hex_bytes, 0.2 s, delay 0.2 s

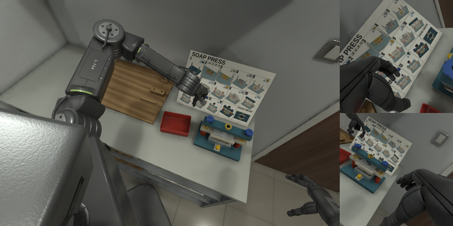R 375 503 52, -21 96 19, 31 -12 94, 81, tips 13 -10 103, 18 89 104, 3 90 105, -11 90 102, -24 88 86. L 155 571 446, 0 100 -1, -70 0 -71, 46, tips 13 -10 105, 20 -69 105, 5 -69 105, -8 -34 56, -18 -33 50. Base. Camera 753, 3 83 55, 100 -4 0

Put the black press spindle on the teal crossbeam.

8008008008008008000008008008008008008008008008008008008008008008005D67368977FE7FA6D02FF800800800800800800800800800800800800800800800800800800
